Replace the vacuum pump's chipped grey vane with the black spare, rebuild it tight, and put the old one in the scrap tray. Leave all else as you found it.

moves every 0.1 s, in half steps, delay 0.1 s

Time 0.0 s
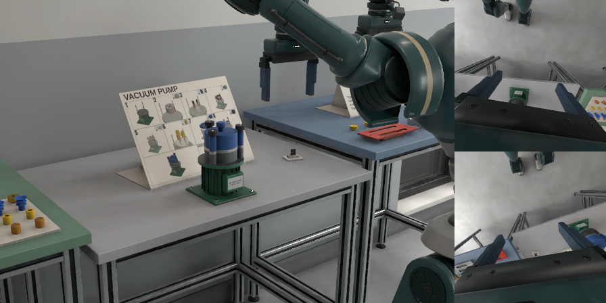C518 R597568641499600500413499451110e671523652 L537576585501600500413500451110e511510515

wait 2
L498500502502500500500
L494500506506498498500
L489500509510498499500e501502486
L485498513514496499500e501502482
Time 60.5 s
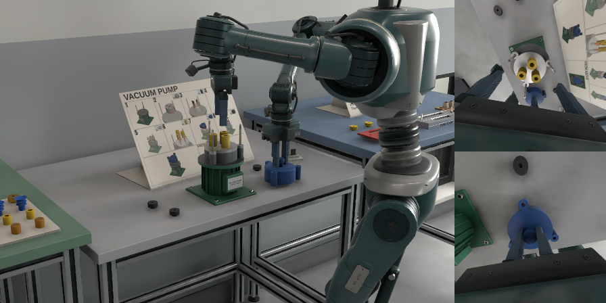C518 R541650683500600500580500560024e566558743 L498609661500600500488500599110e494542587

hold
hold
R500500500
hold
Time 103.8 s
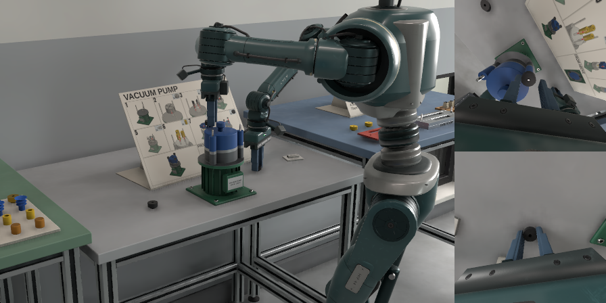C518 R525661708500600500456500410025e573564748 L491615673500600500513500599036e496549599

L469500510
L477500516
L488500525
L499500536
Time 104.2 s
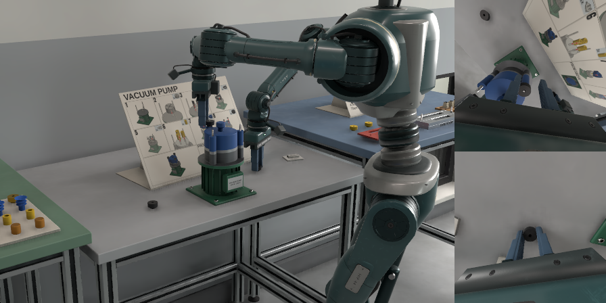C518 R525661708500600500456500410025e573564748 L485615675500600500513500599036e497550601

L511500537
L520500528
L527500516
L536500505
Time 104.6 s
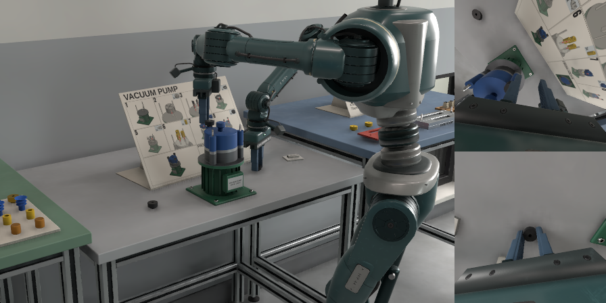C518 R525661708500600500456500410025e573564748 L487615682499600500513500599035e499550607

L538500495
L535500489
L529500488
L524500480
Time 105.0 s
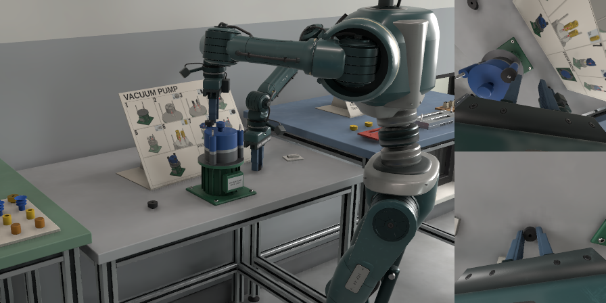C518 R525661708500600500456500410025e573564748 L494615682500600501514499599035e499550607

L514500471
L503500462
L493500461
L482500469
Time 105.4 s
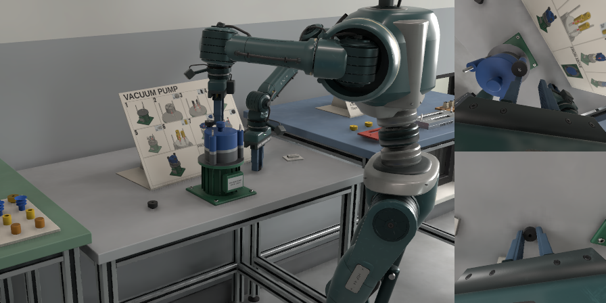C518 R525661708500600500456500410025e573564748 L497615676500600501514499599036e497549602

L473500482
L466500496
L464500503
L466500506
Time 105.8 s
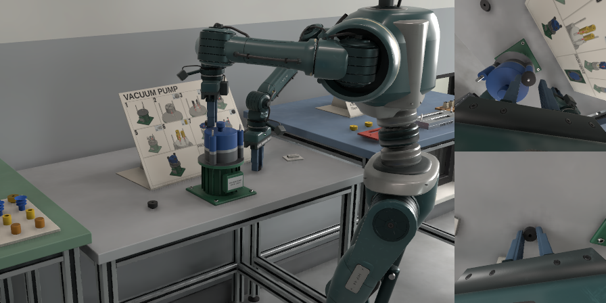C518 R525661708500600500456500410025e573564748 L491615673501600500513500599036e496549599

L469500510
L477500516
L488500525
L500500534
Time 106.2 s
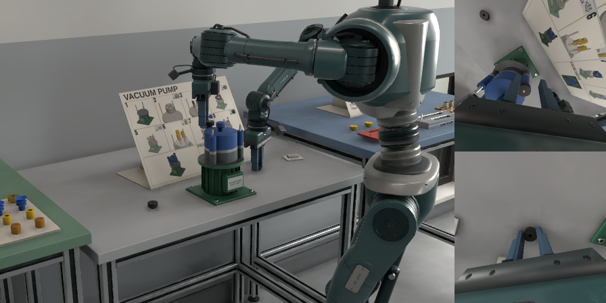C518 R525661708500600500456500410025e573564748 L485615676500600500513500599036e497550601

L511500535
L520500528
L527500518
L538500507
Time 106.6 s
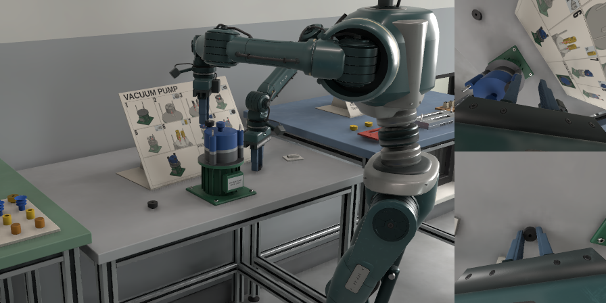C518 R525661708500600500456500410025e573564748 L486615682499600500514500599035e499551607

L540500497
L537500491e498488496
L531500490
L527502482
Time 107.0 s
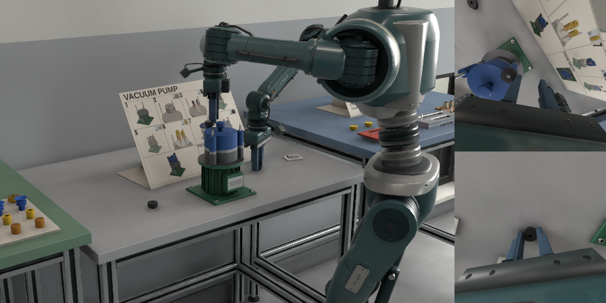C518 R525661708500600500456500410025e573564748 L494615682500600500514500599035e499549607

L518500471
L507500460
L493500461
L482502471
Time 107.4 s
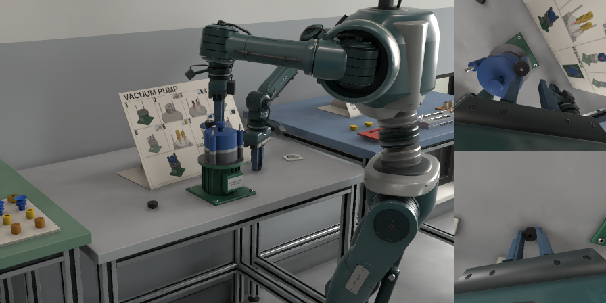C518 R525661708500600500456500410025e573565748 L497615675500600500513500599036e497548602

L481500483
hold
L498500498
hold
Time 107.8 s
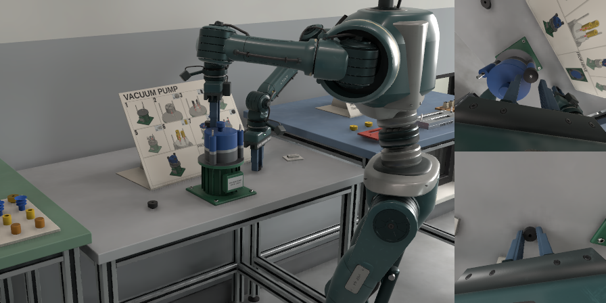C518 R525661708500600500456500410025e573565748 L494615672500600500513500599036e496548598

hold
L484500499
L472502500500500500464
L478502500
hold
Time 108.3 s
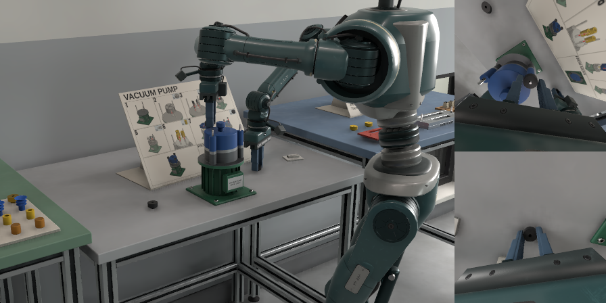C518 R525661708500600500456500410025e573565748 L491615672500600500513500599027e496548598

hold
L498500500500506502500
L498500500500546502500
L498500500500588500500
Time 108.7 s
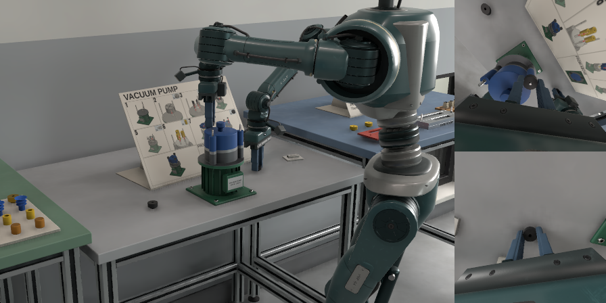C518 R525661708500600500456500410025e573565748 L491615672500600500519500598026e496548598

L498500500500606500500
L498500502500612500500
L498500502500614500500
L498500502500614500500
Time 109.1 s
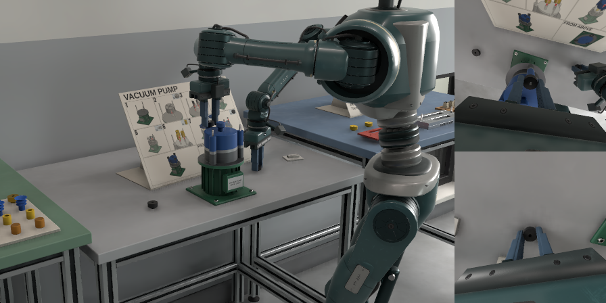C518 R525661708500600500456500410025e573565748 L490615672500600500582500557026e496550597

L498500502500616500500
L500500502500614500500
L500500502498616500500
L500500500498610500500
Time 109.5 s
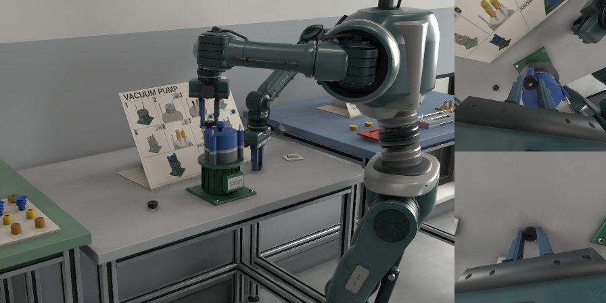C518 R525661708500600500456500410025e573565748 L490615672500600500598500478027e495551597

L500500500500568500500
L500500500500526500500
hold
hold
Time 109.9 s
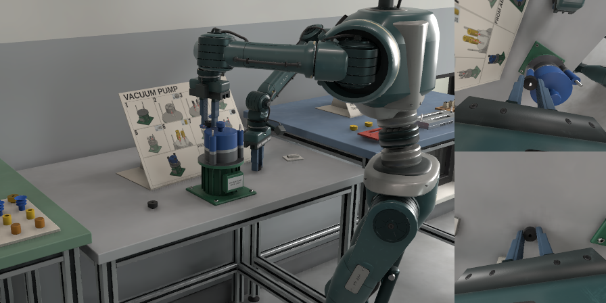C518 R525661708500600500456500410025e573565748 L490615672500600500582500442025e496552597

L500500500500550500500
L500500500500588500500
L500500500500572500500
hold
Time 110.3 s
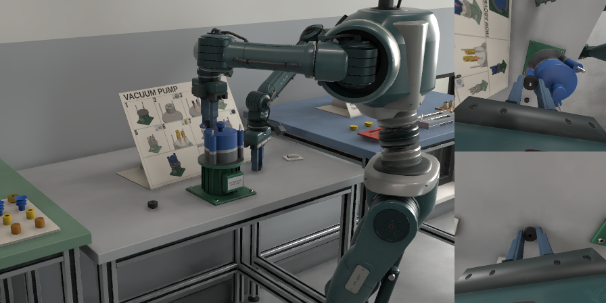C518 R525661708500600500456500410025e573565748 L490615672500600500556500417027e496552597

L500500500500510500500
hold
hold
L500500500500550500500
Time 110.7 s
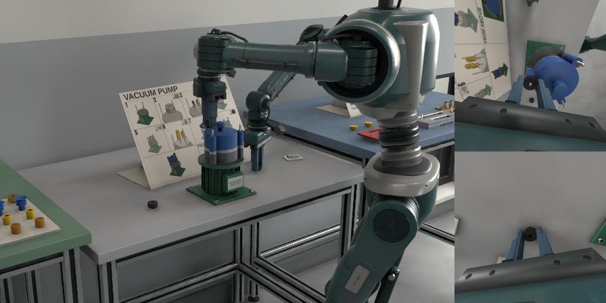C518 R525661708500600500456500410025e573565748 L490615672500600500551500414026e495552597

L500500500500588500520
L500500500500568500500
L500500500500528500500
hold
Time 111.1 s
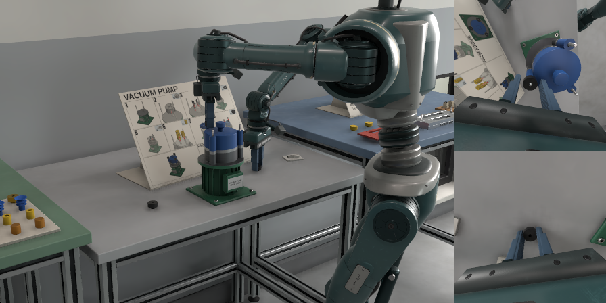C518 R525661708500600500456500410025e573565748 L490615672500600500511500401043e495553597

L500496500
L500476500
R500496500 L500452500500496500500
R500476500500496500500 L500436500500484500500e502460498
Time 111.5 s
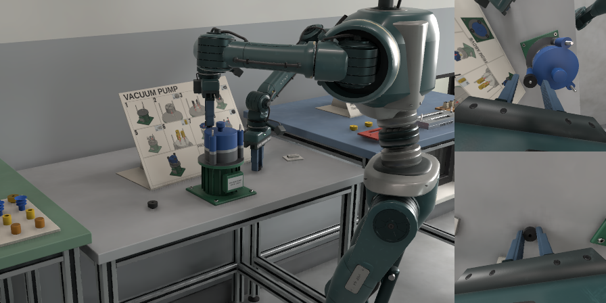C518 R525661708500600500456500410025e573565748 L490612672500600500510500401046e495552597

R500450500500490500500 L500432498500470500500
R500422500500480500500 L495444492500464500500
R500404498500472500500e515442513 L485464485500462500500
R497394492500468500500 L474492474500462500500
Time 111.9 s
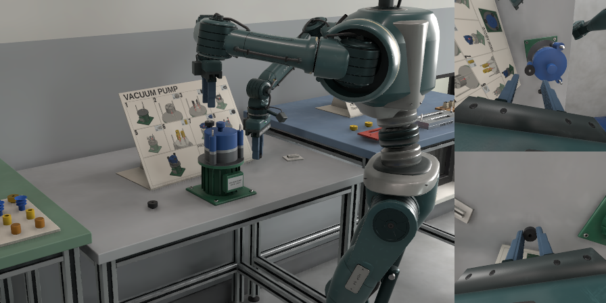C518 R525649708499600500466500406025e575559750 L489599671500600500531500405046e496544596

R493396483500466498500 L463516463500464500500
R487404465500466498500 L459530457500464500500
R482410447500464498500 L455536455500464500500
R477424428500466498500 L455538455500464500500
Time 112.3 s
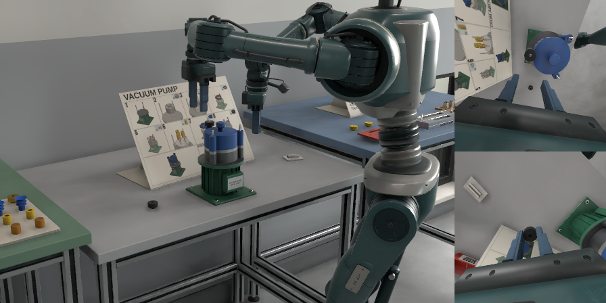C518 R523627702500600500491500400025e576547750 L482603663500600500556500417046e494545590

R472438416500468500500e445466456 L455536455500464500500
R468444409500468500500e442470450 L455536455500462500500
R468446409500468500500e442474444 L457538455500462500500
R468448409500468500500e444476440 L455538455500464500500
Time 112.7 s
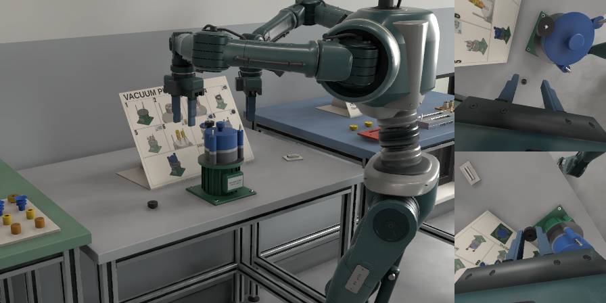C518 R517613684500600500515500401025e566540741 L472611654500600500577500436046e493549582

R470450412500468500500e448480438 L455536455500464500500
R472464416498468500500e454484439 L457538457500464502500
R477482428498468500500e460498445 L459538459500464502500
R487510457500476500500e474512468 L465542461500464500500
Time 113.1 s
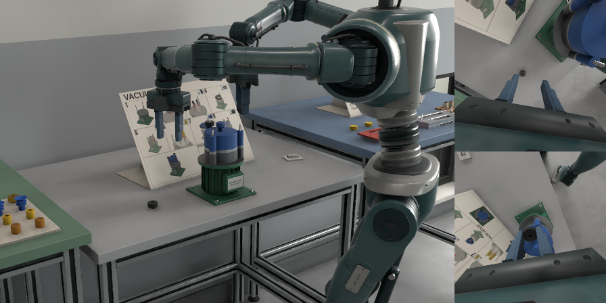C518 R511604666500600500539500408025e554535728 L463619644500600500591500459046e493552576

R495534486500484502500e487516487 L466544465500464500500
R498530500e496514500 L470550472500462500500
R500510502 L474552474500462500500
L480556478500464500500
